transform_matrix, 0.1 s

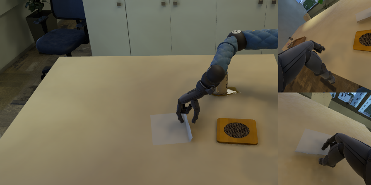R 598 -442 34, 19 16 -97, 59 -81 -2, 18, tips 17 22 124, 25 67 125, 6 44 75, -13 40 67. L 430 -42 174, 0 0 -100, -100 0 0, 96, tips 17 13 122, 29 -106 123, 6 -107 125, -18 -107 121. Camera 1383 420 926, -46 -70 -54, -80 59 -9
right matrix: 0.785 0.589 0.192 0.598 0.566 -0.808 0.164 -0.442 0.252 -0.020 -0.968 0.034; gripper: 0.018; thumb: 0.017 0.022 0.124; index: 0.025 0.067 0.125; middle: 0.006 0.044 0.075; ring: -0.013 0.040 0.067
left matrix: 0.000 -1.000 -0.002 0.430 -1.000 0.000 0.002 -0.042 -0.002 0.002 -1.000 0.174; gripper: 0.096; thumb: 0.017 0.013 0.122; index: 0.029 -0.106 0.123; middle: 0.006 -0.107 0.125; ring: -0.018 -0.107 0.121

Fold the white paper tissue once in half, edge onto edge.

right matrix: 0.785 0.588 0.193 0.598 0.565 -0.808 0.164 -0.442 0.253 -0.020 -0.967 0.022; gripper: 0.006; thumb: 0.017 0.032 0.124; index: 0.025 0.062 0.125
left matrix: 0.001 -1.000 -0.001 0.430 -1.000 -0.001 0.001 -0.042 -0.001 0.001 -1.000 0.174
